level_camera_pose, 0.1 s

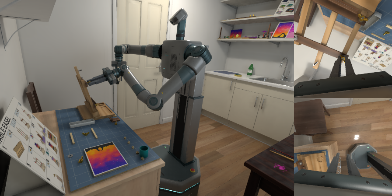R -238 307 1453, 0 100 0, 96 0 29, 30. L -369 255 1060, -82 28 -50, 57 50 -65, 14. Base. Camera 1324, 2 31 95, 100 -5 0
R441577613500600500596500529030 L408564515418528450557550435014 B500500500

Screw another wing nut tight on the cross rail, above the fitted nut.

L408564515418528450550490414000
